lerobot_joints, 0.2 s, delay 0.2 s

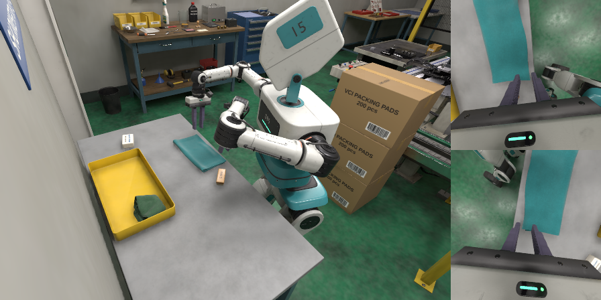R joints 78 85 -74 117 -82 86 -84, 375 -361 896, 5 18 -98, 90 42 12, 32. L joints 105 -13 -95 105 -91 78 53, 275 -147 896, 18 -11 -98, -90 -42 -12, 32. Torso joints 306. Base. Camera 511 767 1636, -20 -76 -62, -98 21 6
{"right_j1.pos": 78.4, "right_j2.pos": 85.0, "right_j3.pos": -74.0, "right_j4.pos": 116.7, "right_j5.pos": -81.6, "right_j6.pos": 86.4, "right_j7.pos": -83.6, "right_grip.pos": 25, "left_j1.pos": 104.7, "left_j2.pos": -12.6, "left_j3.pos": -95.1, "left_j4.pos": 105.1, "left_j5.pos": -90.5, "left_j6.pos": 77.7, "left_j7.pos": 52.6, "left_grip.pos": 25, "t1.pos": 306.1, "forward.pos": 0.0, "left.pos": 0.0, "turn_left.pos": 0.0}

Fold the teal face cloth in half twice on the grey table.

{"right_j1.pos": 72.6, "right_j2.pos": 84.5, "right_j3.pos": -77.5, "right_j4.pos": 116.3, "right_j5.pos": -86.1, "right_j6.pos": 78.6, "right_j7.pos": -84.5, "right_grip.pos": 25, "left_j1.pos": 100.5, "left_j2.pos": -14.3, "left_j3.pos": -101.5, "left_j4.pos": 104.8, "left_j5.pos": -96.1, "left_j6.pos": 73.5, "left_j7.pos": 54.9, "left_grip.pos": 25, "t1.pos": 306.1, "forward.pos": -0.1, "left.pos": 0.2, "turn_left.pos": 0.0}
